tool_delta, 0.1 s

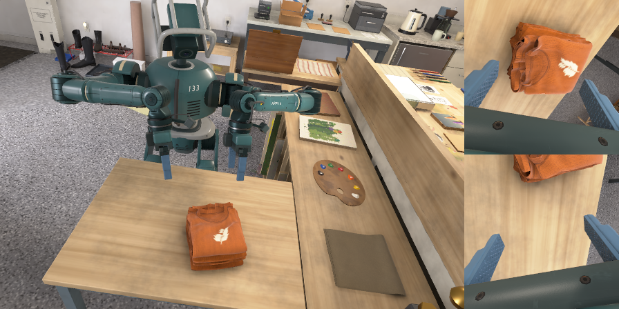R -125 584 661, 17 93 -32, 21 -35 -91, 99. L 80 584 681, 2 93 -37, 20 -36 -91, 100. Base. Camera 802, 7 61 79, 99 -12 0

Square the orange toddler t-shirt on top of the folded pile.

R517505527497504500487 L501499523497498500486 B500500500
